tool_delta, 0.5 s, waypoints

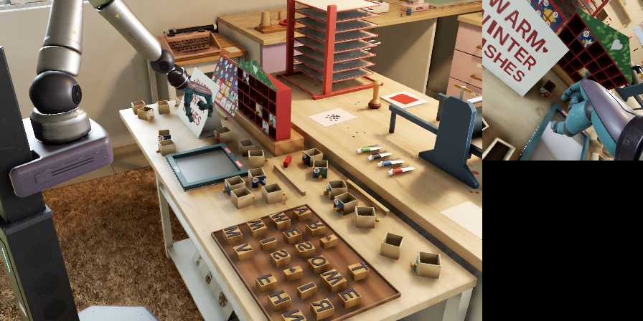R -155 662 1506, 4 100 -7, 86 0 52, 34, tips 15 13 125, 15 80 126, 6 44 74, -10 40 66, -22 39 59. Base. Camera 788, -1 49 87, 100 3 0

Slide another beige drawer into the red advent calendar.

R514468504493481456501t500499500i500501500m500500500r500500500l500500500
